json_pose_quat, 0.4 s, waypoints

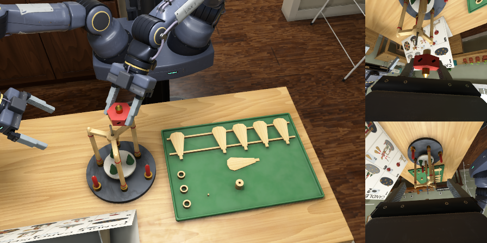R 537 -333 256, 9 70 -70, -99 12 -1, 110. L 575 -135 313, 54 -46 -71, 65 76 1, 56. Base. Camera 1182 -77 1082, -59 10 -80, 16 99 1
{"right": {"position": [0.537, -0.333, 0.256], "rotation": [0.290, -0.612, 0.691, 0.253], "gripper": 0.110}, "left": {"position": [0.575, -0.135, 0.313], "rotation": [0.359, 0.323, 0.865, -0.131], "gripper": 0.056}, "base": [0.000, 0.000, 0.000]}

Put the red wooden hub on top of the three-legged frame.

{"left": {"position": [0.565, -0.168, 0.304], "rotation": [0.357, 0.351, 0.853, -0.147], "gripper": 0.044}}
